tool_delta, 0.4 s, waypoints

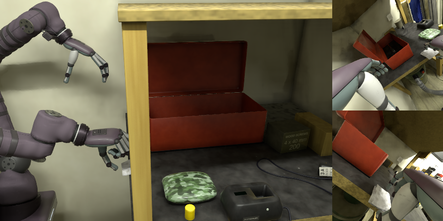R -128 465 724, 45 89 9, 87 -46 17, 39, tips 15 3 139, 15 80 140, 7 35 80, -9 32 70, -22 32 63. L -296 271 961, 0 100 0, -99 0 -16, 114, tips 15 24 137, 21 -109 141, 4 -109 141, -13 -110 136, -28 -111 118. Camera 493, 0 38 92, 100 0 0

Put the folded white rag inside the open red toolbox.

R500502525500500500500t500500500i500500500m500500500r500500500l500500500 L500500500
